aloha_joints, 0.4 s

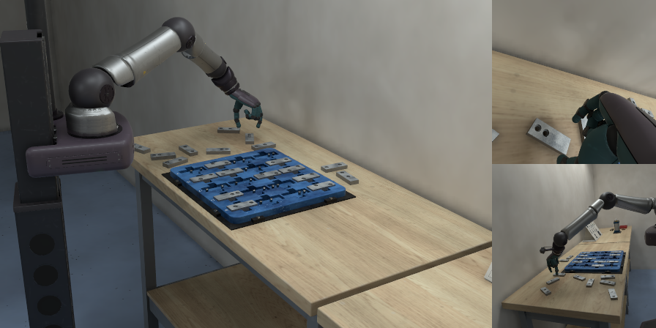R joints -39 75 23 46 -67 58 95, 603 461 61, 0 0 -100, 96 -27 0, 34, tips 15 13 124, 15 80 126, 7 43 74, -10 40 66, -21 39 60. Torso joints 761. Base. Camera -11 -1737 810, 25 90 -37, 96 -26 0
[-0.684, 1.307, 0.393, 0.808, -1.172, 1.016, 1.655, 0.35, 0.015, 0.013, 0.124, 0.015, 0.080, 0.126, 0.007, 0.043, 0.074, -0.010, 0.040, 0.066, -0.021, 0.039, 0.060, 0.761, 0.000, 0.000, 0.000]

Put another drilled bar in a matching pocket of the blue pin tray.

[-0.693, 1.315, 0.391, 0.795, -1.179, 1.001, 1.642, 0.35, 0.015, 0.013, 0.124, 0.015, 0.081, 0.125, 0.007, 0.043, 0.074, -0.010, 0.040, 0.066, -0.021, 0.039, 0.060, 0.761, 0.000, 0.000, 0.000]
